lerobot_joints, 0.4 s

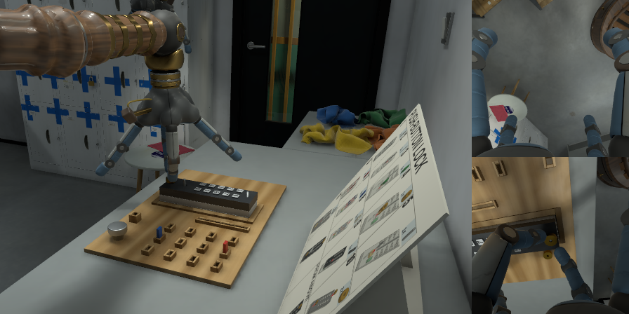R joints 23 78 -91 98 76 -89 -34, 657 17 77, 3 1 -100, -33 95 0, 25, tips 0 -23 179, 141 0 162, 1 22 179, -146 0 158. L joints -20 97 80 118 -101 -95 -10, 489 543 284, 0 0 -100, 0 -100 0, 195, tips 0 110 179, 110 0 179, 0 -110 179, -110 0 179. Torso joints 306. Camera 839 -767 402, -5 94 -34, 100 7 3
{"right_j1.pos": 23.2, "right_j2.pos": 78.1, "right_j3.pos": -91.5, "right_j4.pos": 98.3, "right_j5.pos": 76.2, "right_j6.pos": -89.4, "right_j7.pos": -33.8, "right_grip.pos": 13, "right_thumb_x.pos": 0.0, "right_thumb_y.pos": -22.9, "right_thumb_z.pos": 178.6, "right_index_x.pos": 141.5, "right_index_y.pos": 0.0, "right_index_z.pos": 161.6, "right_middle_x.pos": 0.6, "right_middle_y.pos": 22.1, "right_middle_z.pos": 178.5, "right_ring_x.pos": -145.8, "right_ring_y.pos": -0.1, "right_ring_z.pos": 157.8, "left_j1.pos": -19.6, "left_j2.pos": 97.0, "left_j3.pos": 80.3, "left_j4.pos": 118.1, "left_j5.pos": -100.5, "left_j6.pos": -95.1, "left_j7.pos": -9.6, "left_grip.pos": 100, "left_thumb_x.pos": 0.0, "left_thumb_y.pos": 109.8, "left_thumb_z.pos": 178.8, "left_index_x.pos": 109.9, "left_index_y.pos": 0.0, "left_index_z.pos": 178.8, "left_middle_x.pos": 0.0, "left_middle_y.pos": -109.9, "left_middle_z.pos": 178.8, "left_ring_x.pos": -109.9, "left_ring_y.pos": 0.0, "left_ring_z.pos": 178.8, "t1.pos": 305.6}

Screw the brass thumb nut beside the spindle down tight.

{"right_j1.pos": 23.7, "right_j2.pos": 78.8, "right_j3.pos": -92.8, "right_j4.pos": 98.3, "right_j5.pos": 77.1, "right_j6.pos": -87.1, "right_j7.pos": -53.1, "right_grip.pos": 13, "right_thumb_x.pos": 0.0, "right_thumb_y.pos": -22.3, "right_thumb_z.pos": 177.9, "right_index_x.pos": 146.2, "right_index_y.pos": 0.0, "right_index_z.pos": 157.8, "right_middle_x.pos": 1.0, "right_middle_y.pos": 22.1, "right_middle_z.pos": 178.2, "right_ring_x.pos": -145.3, "right_ring_y.pos": -0.1, "right_ring_z.pos": 158.5, "left_j1.pos": -19.6, "left_j2.pos": 97.0, "left_j3.pos": 80.3, "left_j4.pos": 118.1, "left_j5.pos": -100.6, "left_j6.pos": -95.2, "left_j7.pos": -9.6, "left_grip.pos": 100, "left_thumb_x.pos": 0.0, "left_thumb_y.pos": 109.8, "left_thumb_z.pos": 178.8, "left_index_x.pos": 109.9, "left_index_y.pos": 0.0, "left_index_z.pos": 178.8, "left_middle_x.pos": 0.0, "left_middle_y.pos": -109.9, "left_middle_z.pos": 178.8, "left_ring_x.pos": -109.9, "left_ring_y.pos": 0.0, "left_ring_z.pos": 178.8, "t1.pos": 305.0}
